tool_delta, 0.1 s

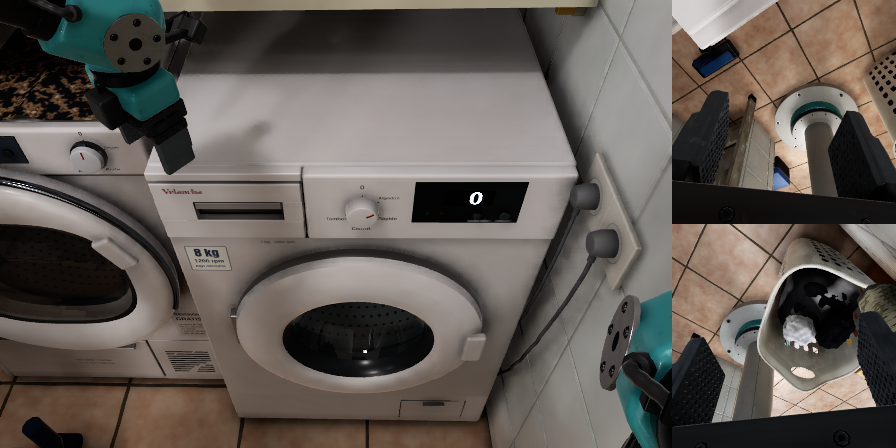R 238 448 105, 0 100 0, 73 0 -68, 94. L -222 429 513, 3 100 4, 73 0 -68, 71. Camera 1380, -2 75 66, 100 3 0

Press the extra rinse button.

R500500500 L524531518502513497460
